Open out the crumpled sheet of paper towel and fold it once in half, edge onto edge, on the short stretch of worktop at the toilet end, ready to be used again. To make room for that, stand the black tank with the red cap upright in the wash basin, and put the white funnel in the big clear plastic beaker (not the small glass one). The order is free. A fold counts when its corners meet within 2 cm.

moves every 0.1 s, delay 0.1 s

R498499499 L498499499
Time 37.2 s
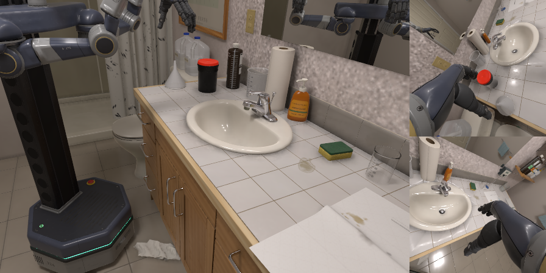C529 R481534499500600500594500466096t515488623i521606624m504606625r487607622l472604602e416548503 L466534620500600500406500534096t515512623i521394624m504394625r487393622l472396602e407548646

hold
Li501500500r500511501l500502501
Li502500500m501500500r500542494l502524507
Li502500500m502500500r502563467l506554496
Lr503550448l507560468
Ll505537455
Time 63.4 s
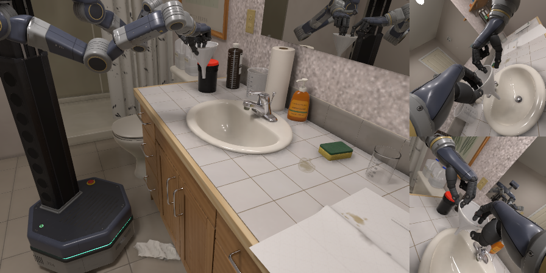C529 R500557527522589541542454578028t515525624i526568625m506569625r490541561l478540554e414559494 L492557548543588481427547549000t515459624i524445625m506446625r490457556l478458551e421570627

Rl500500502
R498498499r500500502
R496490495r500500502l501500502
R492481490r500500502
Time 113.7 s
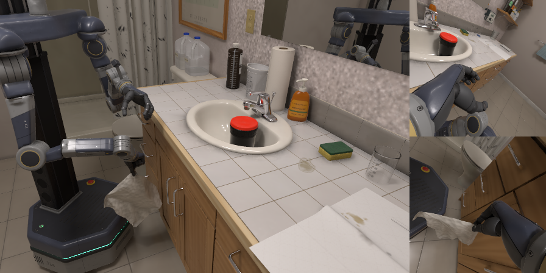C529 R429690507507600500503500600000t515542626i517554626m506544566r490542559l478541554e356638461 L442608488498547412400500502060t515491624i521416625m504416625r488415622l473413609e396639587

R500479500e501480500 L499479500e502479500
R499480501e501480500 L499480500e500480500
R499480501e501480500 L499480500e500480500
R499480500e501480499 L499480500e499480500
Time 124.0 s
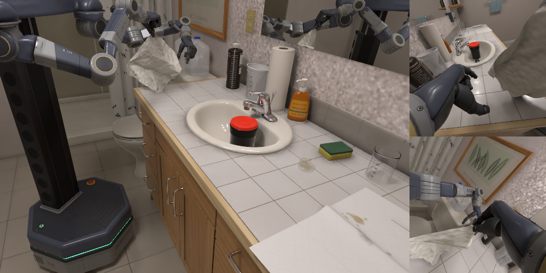C529 R445556596519588544535452581000t513542626i517553626m506544565r490542558l479541552e416571493 L478595630471587461439514578054t515501624i515406626m506456574r490460566l479461559e411568642

R483512462500499500500t503518494i502485494r500501498e494520469
R484514463500498500500t504519494i503484494
R484516463501498500500t504520493i503482493
R484518464
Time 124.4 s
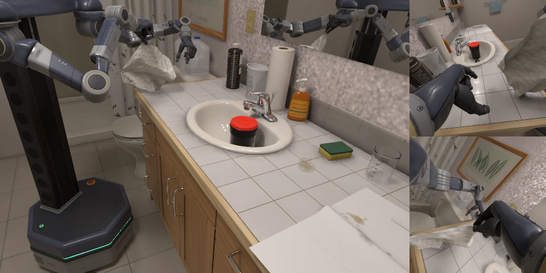C529 R438562579519587545533451581000t513542626i518553626m506545564r490543556l478541551e413582479 L478595630471587461439514578054t515501624i515406626m506456574r490460566l479461559e411568642

R485521466m500501499
R486523468
R486525468500499500500m500500499
R486526469
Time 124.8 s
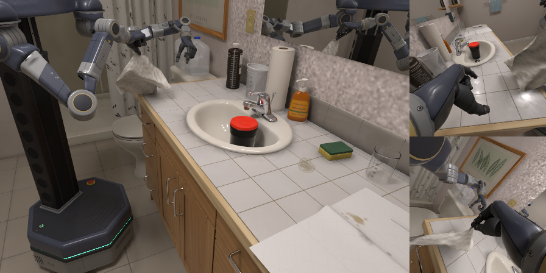C529 R432572564519587546532450580000t511548624i523548625m506546563r490543556l478541551e404594468 L478595630471587461439514578054t515501624i515406626m506456574r490460566l479461559e411568642

R486528470t506513496i497488495
R488530472t506514495i497487494
R489531475t505512496i496490495
R491532480t506514495i497489495
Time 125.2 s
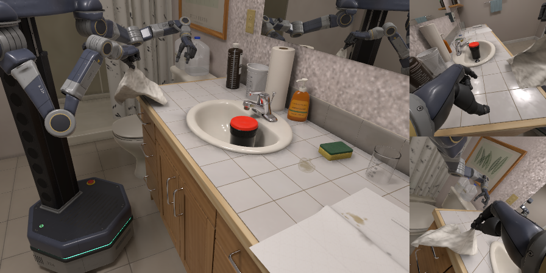C529 R427585551519586547532450580000t509549623i521546624m506546563r490543556l478541551e387607460 L478595630471587461439514578054t515501624i515406626m506456574r490460566l479461559e411568642

R493532485e460518501
R494533490t510512497i501490496e462515505
R496534494t510508499i501497499
R498534498t509507499i500499500m501498501
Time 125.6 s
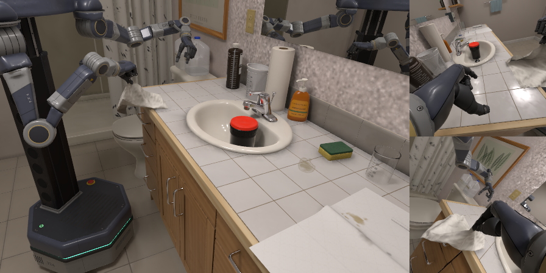C529 R425600546518587547532450580000t506547624i518542623m506546563r490543556l478541551e367616460 L478595630471587461439514578054t515501624i515406626m506456574r490460566l479461559e411568642

R500532502m501498502r500499501l500500501
R501528506500500499500
R502524509501500499500
R503520511r500500501l501500501
